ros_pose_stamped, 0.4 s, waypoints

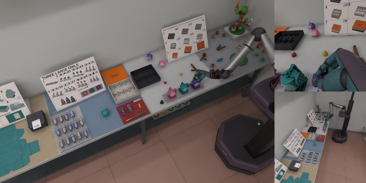R 457 394 88, 8 70 -71, 99 -11 0, 0, tips 16 37 124, 17 55 125, 6 44 65, -9 41 58, -21 40 52. Base. Camera -398 1223 1526, 54 -21 -81, -43 -90 -5
pose: {position: {x: 0.4575, y: 0.3936, z: 0.0880}, orientation: {x: -0.687, y: -0.617, z: -0.287, w: 0.255}}
gripper: {position: 0.0000}
thumb: {thumb_x: 0.0159, thumb_y: 0.0367, thumb_z: 0.1242}
index: {index_x: 0.0167, index_y: 0.0551, index_z: 0.1248}
middle: {middle_x: 0.0060, middle_y: 0.0440, middle_z: 0.0650}
ring: {ring_x: -0.0094, ring_y: 0.0405, ring_z: 0.0577}
little: {little_x: -0.0212, little_y: 0.0404, little_z: 0.0524}
base: {forward: 0.0000, left: 0.0000, turn_left: 0.000}

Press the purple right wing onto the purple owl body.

pose: {position: {x: 0.4575, y: 0.3942, z: 0.0876}, orientation: {x: -0.688, y: -0.617, z: -0.285, w: 0.255}}
thumb: {thumb_x: 0.0158, thumb_y: 0.0342, thumb_z: 0.1242}
index: {index_x: 0.0162, index_y: 0.0575, index_z: 0.1248}
middle: {middle_x: 0.0060, middle_y: 0.0441, middle_z: 0.0658}
ring: {ring_x: -0.0090, ring_y: 0.0410, ring_z: 0.0577}
little: {little_x: -0.0213, little_y: 0.0405, little_z: 0.0533}
